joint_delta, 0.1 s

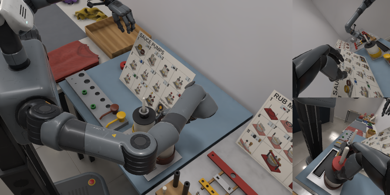R joints 74 60 -77 86 133 -88 -69, 491 -184 1041, -35 -15 -93, -38 92 0, 48, tips 17 14 124, 26 79 125, 6 79 125, -13 40 59. L joints -10 90 23 112 136 -59 -48, 495 315 1204, 18 -32 -93, -46 81 -37, 34, tips 16 -21 124, 26 -72 125, 6 -72 125, -13 -40 66. Torso joints 757. Base. Camera 195 -784 1967, 23 63 -74, 94 -35 0

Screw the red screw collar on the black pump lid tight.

R496512494509506527517485t501516498i499491499m500492499r500501498 L499498497502498503497500t500501500i500499500m500500500r500500500 T504 B500500500
